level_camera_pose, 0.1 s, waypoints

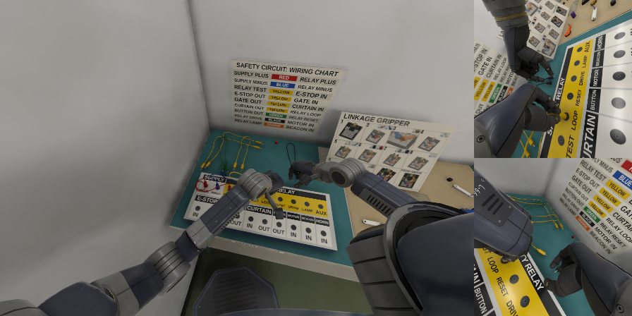R 229 604 359, -12 99 -4, -33 0 94, 12, tips 15 27 124, 15 66 126, 6 43 74, -10 40 66, -22 39 59. L 127 621 318, -9 98 15, -83 1 -55, 0, tips 15 -40 125, 24 -52 126, 6 -54 126, -10 -40 66, -21 -39 60. Base. Head -11 52. Camera 708, 0 78 62, 100 0 0
R557651340488599496467500594012t500500500i500500500m500500500r500500500l500500500 L532655330491598515417501445000t500500500i500500500m500500500r500500500l500500500 B500500500 E500500

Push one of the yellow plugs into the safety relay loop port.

R557651340488599496467500594011t500499500r500501500l501500500 L532656329491598515417501445000t501490496i499505498m499506498r500500498l501500498
